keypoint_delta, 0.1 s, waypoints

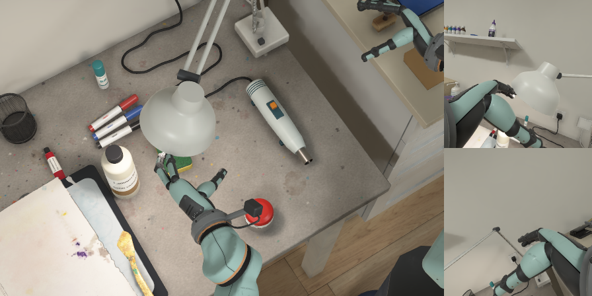R 232 1066 693, -95 30 2, 0 -6 100, 81, tips 13 -10 103, 18 89 104, 3 90 105. L -58 1142 482, 13 46 88, 93 25 -27, 81, tips 13 11 103, 17 -89 104, 4 -90 105. Camera 2304, -1 91 41, 100 1 0

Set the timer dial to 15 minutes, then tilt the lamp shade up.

R500500500500500500500500500 L501441503481551461494551471t501500500i501500500m500500500
